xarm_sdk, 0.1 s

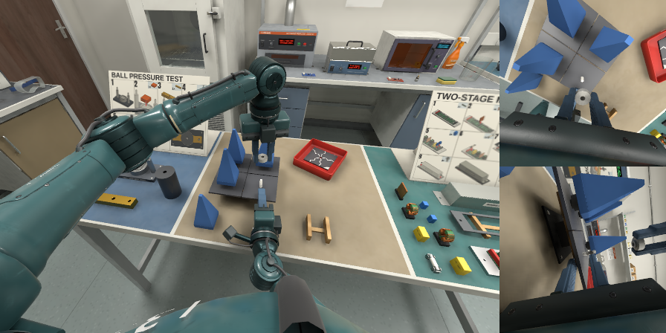R 485 51 58, 98 18 -5, 5 0 100, 26. L 528 59 173, 1 0 -100, 34 -94 0, 26. Base. Camera 112 15 515, 73 14 -67, 18 -98 0
right.set_servo_cartesian([485.3, 51.2, 57.6, 93.0, -0.6, 100.6])
right.set_gripper_position(199)
left.set_servo_cartesian([527.9, 58.7, 173.0, 179.7, -0.5, 20.2])
left.set_gripper_position(204)
base.move(0.0, 0.0, 0.0)

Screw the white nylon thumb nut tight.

right.set_servo_cartesian([475.5, 49.4, 57.6, 93.0, -0.6, 100.6])
left.set_servo_cartesian([527.8, 58.7, 173.1, 179.7, -0.5, 20.2])
left.set_gripper_position(166)
